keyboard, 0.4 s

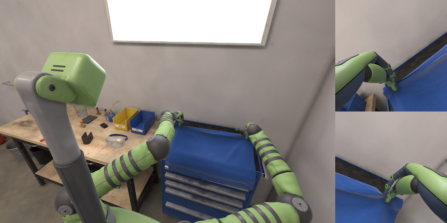R 542 658 859, 20 91 36, 45 -41 80, 0, tips 14 26 147, 26 40 142, 5 41 144. L 94 659 1014, 19 92 35, -45 40 -80, 1, tips 15 -25 147, 23 -42 144, 7 -42 143. Camera 1761, 0 48 88, 100 1 0

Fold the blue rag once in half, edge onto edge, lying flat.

R> d10 f64 w28 i1 L> d10 f64 w30 x1
